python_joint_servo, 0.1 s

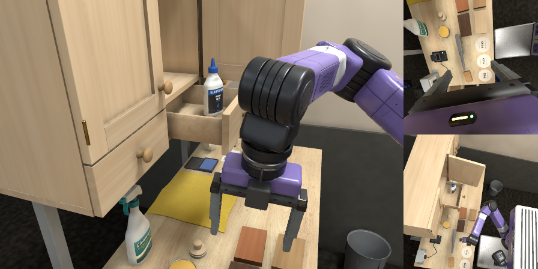R joints 51 111 -70 121 112 -98 -21, 702 48 1340, 10 -8 -99, -99 -10 -9, 110. Torso joints 580. Camera 634 450 1722, 32 -84 -44, -94 -34 -2
arm.servo_j([0.882, 1.944, -1.224, 2.114, 1.953, -1.708, -0.358])
arm.gripper.move(0.110)
torso.move(0.580)

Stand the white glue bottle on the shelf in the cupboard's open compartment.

arm.servo_j([0.883, 1.945, -1.222, 2.113, 1.955, -1.709, -0.359])
